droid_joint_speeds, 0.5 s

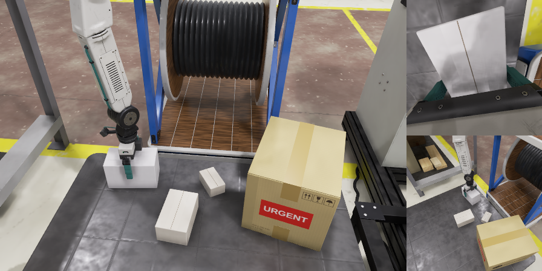R joints 39 103 86 1 -9 44, 536 -271 229, 0 0 -100, -99 -11 0, 110. Camera 1382 76 1049, -78 -8 -62, -10 99 0

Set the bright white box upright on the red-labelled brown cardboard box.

[0.00, 0.00, 0.00, 0.00, 0.00, 0.00, 0.05]
